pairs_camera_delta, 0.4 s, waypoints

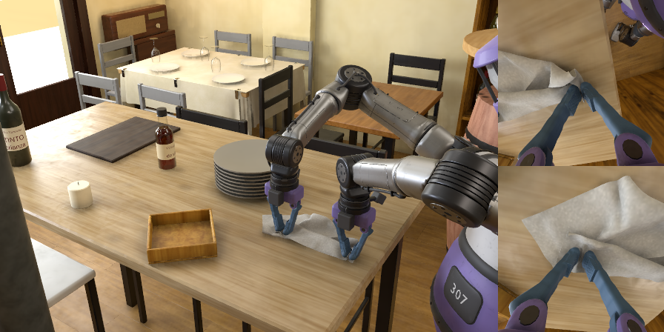R 87 153 1264, 3 90 44, 79 25 -56, 7. L 233 197 1159, 3 90 44, 78 25 -56, 2. Camera 711, -3 -90 -44

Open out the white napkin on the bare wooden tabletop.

R: position x=+0 y=+2 z=+1 rotation rx=+0.0 ry=+0.4 rz=+0.2 grip=-5 | L: position x=+0 y=+0 z=+0 grip=-1
